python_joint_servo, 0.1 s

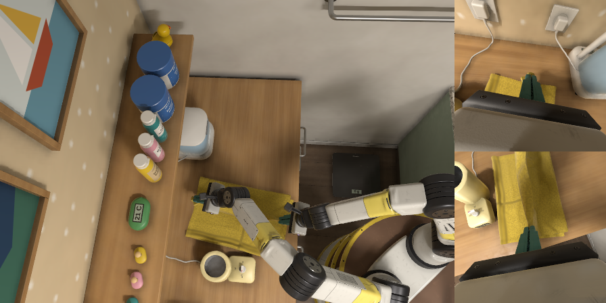R joints -39 26 8 110 -29 26 30, 509 232 1018, 35 27 -90, 62 -78 0, 2. L joints 35 42 33 82 -78 41 72, 792 427 1014, 52 39 -76, 60 -80 0, 2. Camera 387 450 2526, 30 -15 -94, -64 -76 -8
right.servo_j([-0.683, 0.462, 0.132, 1.928, -0.512, 0.460, 0.517])
right.gripper.move(0.002)
left.servo_j([0.612, 0.729, 0.582, 1.435, -1.364, 0.714, 1.253])
left.gripper.move(0.002)

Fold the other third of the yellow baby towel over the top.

right.servo_j([-0.663, 0.447, 0.147, 1.920, -0.497, 0.482, 0.492])
right.gripper.move(0.000)
left.servo_j([0.601, 0.727, 0.590, 1.417, -1.345, 0.734, 1.235])
left.gripper.move(0.000)
